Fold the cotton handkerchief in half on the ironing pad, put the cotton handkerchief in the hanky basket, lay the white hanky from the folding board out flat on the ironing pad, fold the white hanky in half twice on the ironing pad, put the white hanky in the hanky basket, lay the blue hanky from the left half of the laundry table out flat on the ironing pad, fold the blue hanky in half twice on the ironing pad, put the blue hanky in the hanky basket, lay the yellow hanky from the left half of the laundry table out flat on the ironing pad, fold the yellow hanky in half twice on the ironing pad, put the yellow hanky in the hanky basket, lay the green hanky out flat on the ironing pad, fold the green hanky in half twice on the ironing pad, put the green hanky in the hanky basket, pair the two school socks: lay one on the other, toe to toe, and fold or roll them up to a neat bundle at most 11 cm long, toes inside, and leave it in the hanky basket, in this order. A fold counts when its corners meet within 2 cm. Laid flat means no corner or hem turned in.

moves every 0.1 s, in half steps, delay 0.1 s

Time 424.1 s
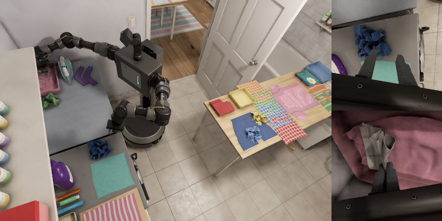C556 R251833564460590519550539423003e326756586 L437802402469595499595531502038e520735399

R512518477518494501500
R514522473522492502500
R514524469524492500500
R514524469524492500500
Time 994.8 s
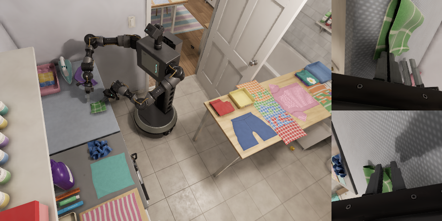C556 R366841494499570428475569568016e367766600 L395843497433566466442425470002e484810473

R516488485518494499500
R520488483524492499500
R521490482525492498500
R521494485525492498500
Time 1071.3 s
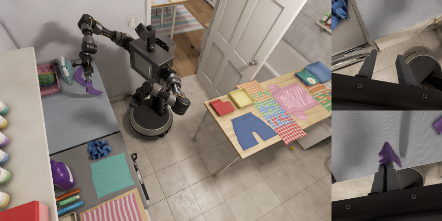C556 R376786504488598486464509593003e377708576 L461792449450587500514509599038e550737422

R508472419492518503500
R509484418492518503500
R510492416492518503500
R510496416492518503500
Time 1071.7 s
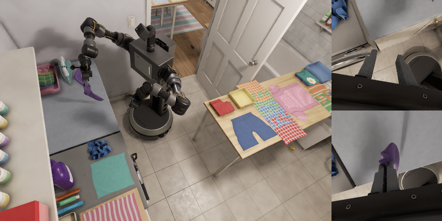C556 R378780487484597483476513596003e386706563 L461792449450587500514509599038e550738422

R510498416492518503500
R511498414492518503500
R512500417494518504500
R511498423494516504500
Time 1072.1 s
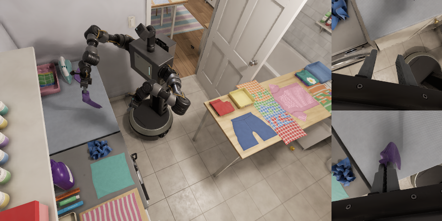C556 R380780470480596481488517598003e395710548 L461792449450587500514509599038e550738422

R508498433494514504500
R505498449494512504500
R504500464495508502500
R502500483
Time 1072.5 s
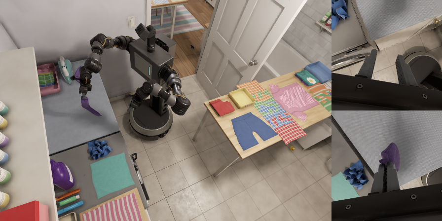C556 R381780457476595480497520598003e407716534 L461792449450587500514509599038e550738422

hold
hold
hold
hold
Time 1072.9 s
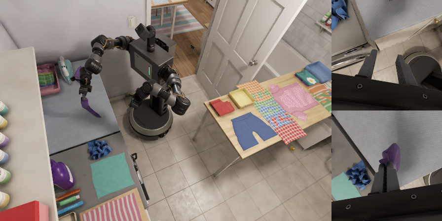C556 R382780456476595479498521598003e409717532 L461792449450587500514509599038e550738422

hold
hold
hold
hold
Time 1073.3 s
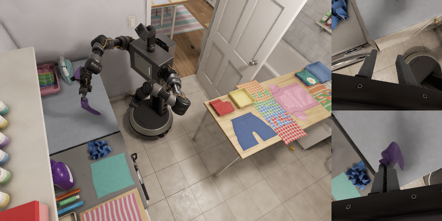C556 R382780456476595479498521598003e409717532 L461792449450587500514509599038e550738422

hold
hold
hold
hold
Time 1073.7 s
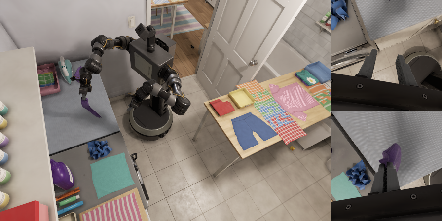C556 R382780456476595479498521598003e409717532 L461792449450587500514509599038e550738422

hold
hold
hold
hold
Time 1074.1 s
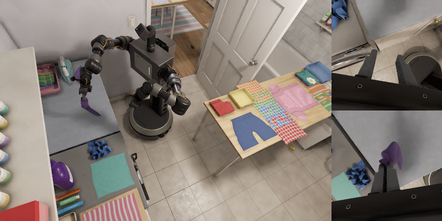C556 R382780456476595479498521598003e409717532 L461792449450587500514509599038e550738422

hold
hold
hold
hold
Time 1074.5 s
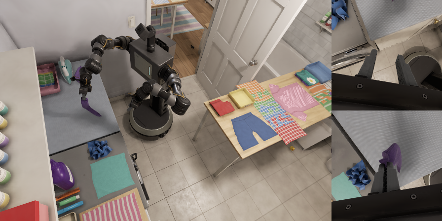C556 R382780456476595479498521598003e409717532 L461792449450587500514509599038e550738422

hold
hold
hold
hold
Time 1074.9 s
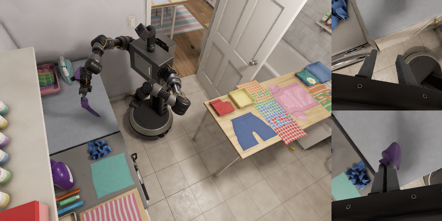C556 R382780456476595479498521598003e409717532 L461792449450587500514509599038e550738422

hold
hold
hold
hold
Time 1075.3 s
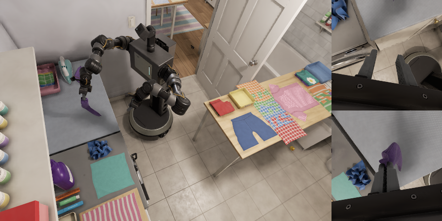C556 R382780456476595479498521598003e409717532 L461792449450587500514509599038e550738422

hold
hold
hold
hold
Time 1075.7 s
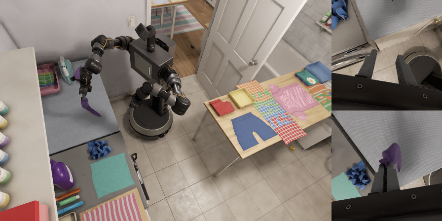C556 R382780456476595479498521598003e409717532 L461792449450587500514509599038e550738422

hold
hold
hold
hold
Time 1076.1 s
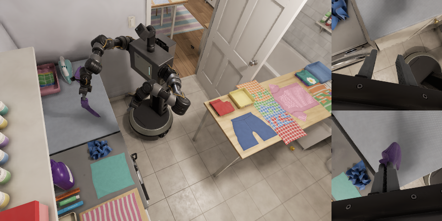C556 R382780456476595479498521598003e409717532 L461792449450587500514509599038e550738422

hold
hold
hold
hold
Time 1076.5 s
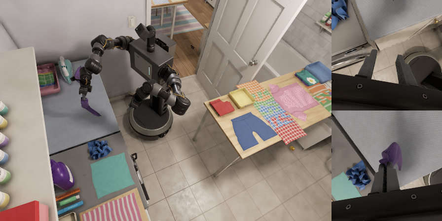C556 R382780456476595479498521598003e409717532 L461792449450587500514509599038e550738422

hold
hold
hold
hold
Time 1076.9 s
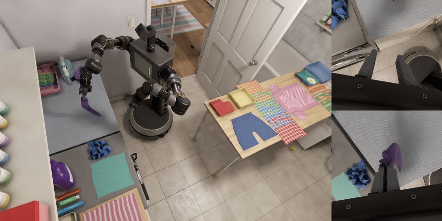C556 R382780456476595479498521598003e409717532 L461792449450587500514509599038e550738422

hold
hold
hold
hold
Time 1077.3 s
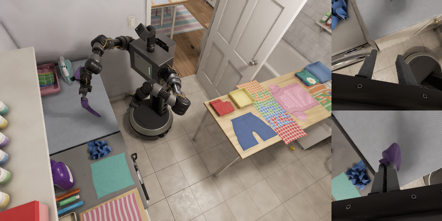C556 R382780456476595479498521598003e409717532 L461792449450587500514509599038e550738422

hold
hold
hold
hold
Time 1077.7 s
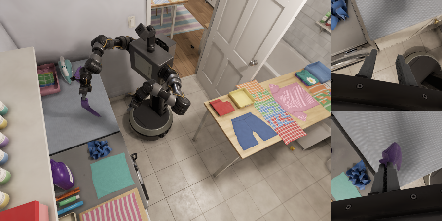C556 R382780456476595479498521598003e409717532 L461792449450587500514509599038e550738422

hold
hold
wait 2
R500510500
R499522502
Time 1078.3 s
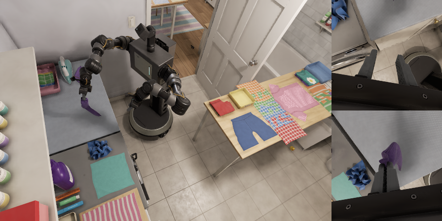C556 R382780456476595479498521598003e408717532 L461792449450587500514509599038e550738422

R498536504498502499500
R498540508496502500500
R499540515493500501500
R499536526491500500500
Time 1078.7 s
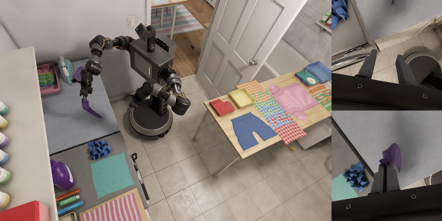C556 R382786456476595478499522597003e404719534 L461792449450587500514509599038e550738422

R499532533489500499500
R499528535490500497500e444498546
R499528535490500497500
R500528536491500500500
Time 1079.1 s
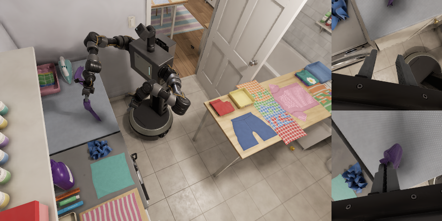C556 R381793462476593472498529596003e392719542 L461792449450587500514509599038e550738422

R500528536491500500500
R499528535492500498500
R499530535492500498500
R499532535492500498500
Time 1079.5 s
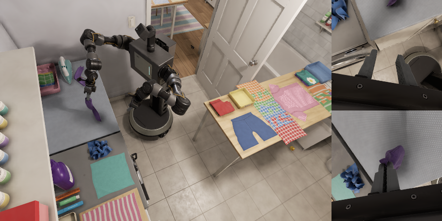C556 R381799469476591466499535594003e383721551 L461792449450587500514509599038e550738422

R499530535492500498500
R499530535492500498500
R500530536491500500500
R499530535493500501500
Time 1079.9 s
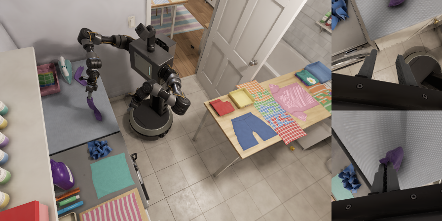C556 R381805476477589460499541591003e375724558 L461792449450587500514509599038e550738422

R499530533492500498500
R499530533492500498500
R499532535492500498500e475518532
R499530535489500499500
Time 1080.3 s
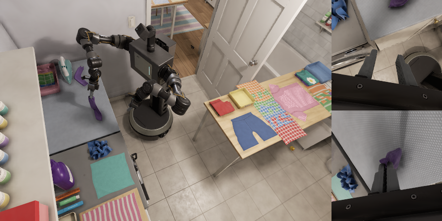C556 R381812483477586455499546589003e369728564 L461792449450587500514509599038e550738422

R499528533490500497500
R499530533490502497500
R499532533492502498500
R499532533492502498500
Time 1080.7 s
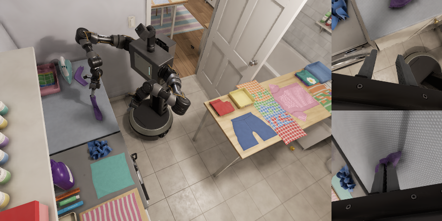C556 R381818490478583449500552585003e364733571 L461792449450587500514509599038e550738422

R499530533491502496500
R499532533491502496500
R498532532491502496500
R498532532491502496500
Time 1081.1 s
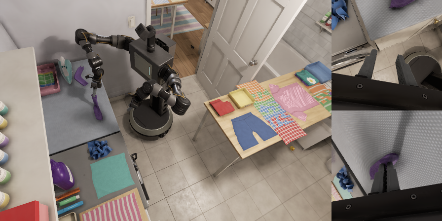C556 R381825497479581445502557582003e359740578 L461792449450587500514509599038e550738422

R499532533492502494500
R499532533492502494500e483540540
R499532533492504494500e484538548
R499532533493504492500
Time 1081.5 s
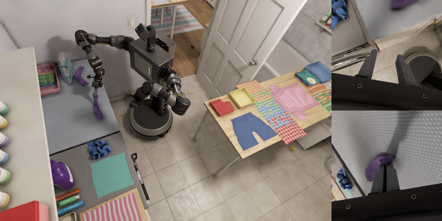C556 R381831504480578440506562579003e355749586 L461792449450587500514509599038e550738422

R499532535495504491500
R499530533495504491500
R499530530495504491500
R500528527498504490500
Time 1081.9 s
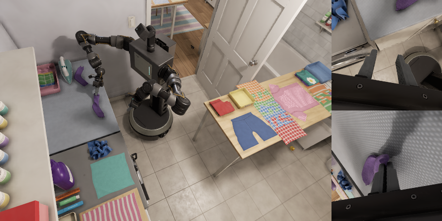C556 R380838511483576438512564576003e353757597 L461792449450587500514509599038e550738422

R499522520499504493500
R500516513500502496500
R501508507
hold
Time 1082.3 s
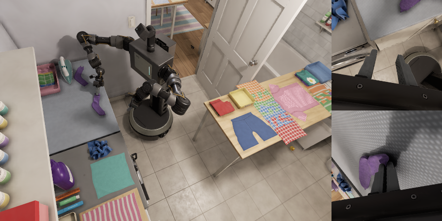C556 R380843515485577437517564575003e352763604 L461792449450587500514509599038e550738422

hold
hold
R504500500498498499500
R509502500496496500500
R512502499496494500500
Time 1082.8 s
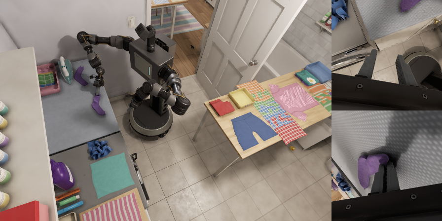C556 R381843515486576436516565574003e352764605 L461792449450587500514509599038e550738422

R513500500497494501500
R514500498497494501500
R512502499496496500500
R507502499
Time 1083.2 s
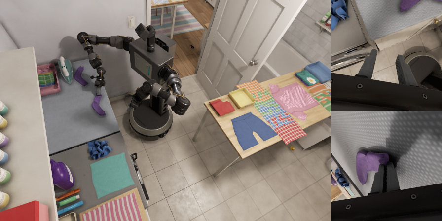C556 R384843515488575435513566574003e352765605 L461792449450587500514509599038e550738422

R502500501498498499500
hold
hold
hold
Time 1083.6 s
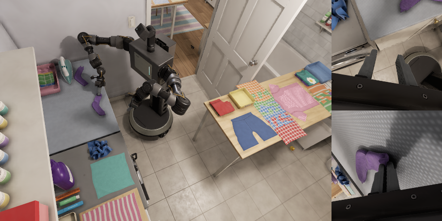C556 R384843515489574434512567573003e352767607 L461792449450587500514509599038e550738422

R500496496502500501514
R499492493502500501513
R499492497
R504498506
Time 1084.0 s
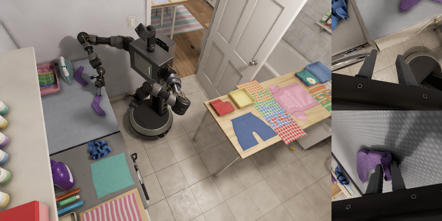C556 R384842514489574434512567574016e352766605 L461792449450587500514509599038e550738422

R504500515
R503500521
R503498526
R506496529
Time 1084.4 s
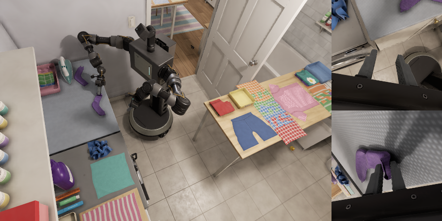C556 R385842518489574434512567574016e352766609 L461792449450587500514509599038e550738422

R506490534e501494534
R506484534e504486533
R503488521e503490521
Re499496506
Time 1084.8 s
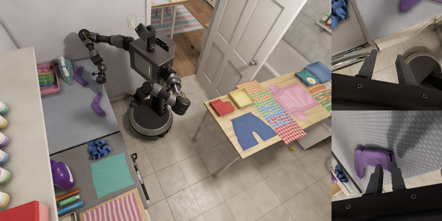C556 R386840524489574434512567573016e353765614 L461792449450587500514509599038e550738422

hold
hold
hold
R495492506504494502500
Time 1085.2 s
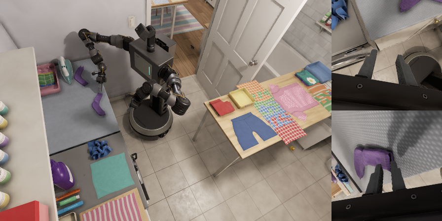C556 R386840524489575434512567574016e353764615 L461792449450587500514509599038e550738422

R488484512509486504506
R476474517514480507500
R472470522519474507510
R471466524521472508500
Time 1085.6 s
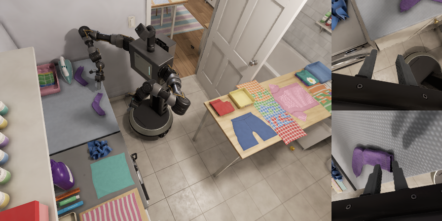C556 R382836527493579439502561579026e353760618 L461792449450587500514509599038e550738422

R470466525522472509504
R468470525522472509500
R466474524522472509500e508458497
R465482521522470509500
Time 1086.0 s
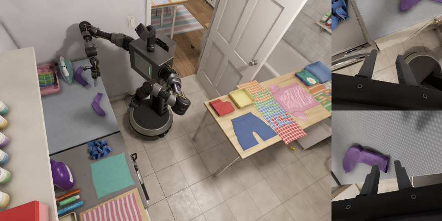C556 R376830532500587451481548586030e355751621 L461792449450587500514509599038e550738422

R461488521522470509503
R461492521522472509500
R462494519522472509500
R462494519522472509500
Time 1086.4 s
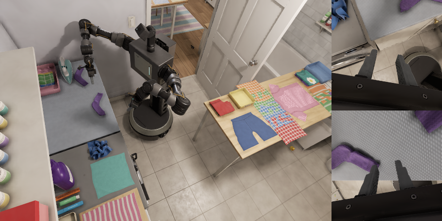C556 R368827537503594466461533586033e356745619 L461792449450587500514509599038e550738422

R459494520522472509500
R459496520522472509500
R457498519521472508505e504474464
R454506522522472509500
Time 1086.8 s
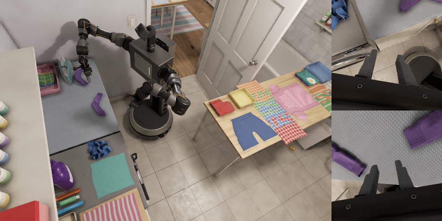C556 R360826541503598482442517580033e356740613 L461792449450587500514509599038e550738422

R452516521522472509500
R449532522520474510500
R450542520516478508500
R461538517513484506500e493526479
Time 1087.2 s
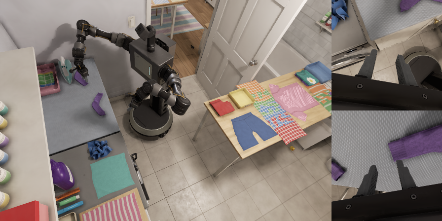C556 R349832546500600498426501567038e356739604 L461792449450587500514509599038e550738422

R472526511509488504500e493526488
R487512505
hold
R500500500
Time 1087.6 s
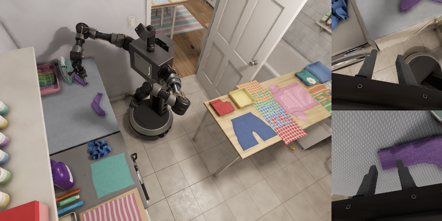C556 R345835547498600501423498563038e355742602 L461792449450587500514509599038e550738422

hold
hold
R501510503
R501518503
R499530502
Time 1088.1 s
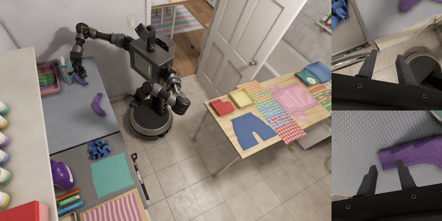C556 R345836547498600501423497563038e355743602 L461792449450587500514509599038e550738422

R498534499
R500536500
R499532502
R499524502
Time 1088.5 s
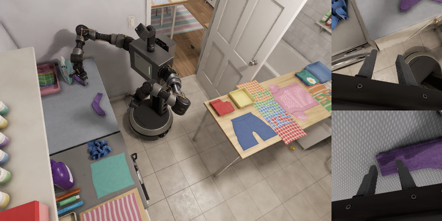C556 R345844548498600502423497563038e354747601 L461792449450587500514509599038e550738422

R500516500
R500508500
hold
hold
